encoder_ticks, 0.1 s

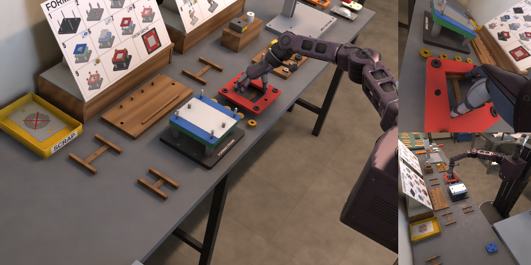R joints 86 55 -104 51 135 -59 -65, 568 -360 35, -6 5 -100, 68 73 0, 81, tips 11 -3 105, 18 90 104, 3 102 103, -8 90 102, -16 28 53. Torso joints 568. Base. Camera 83 892 1080, 34 -64 -69, -82 -56 11
3023,2670,865,2630,3590,1382,1311,81,11,-3,105,18,90,104,3,102,103,-8,90,102,-16,28,53,568,0,0,2048

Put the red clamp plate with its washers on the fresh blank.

3040,2678,866,2643,3580,1374,1325,81,14,-23,98,25,96,101,9,116,96,-17,102,97,-16,28,53,568,0,0,2048
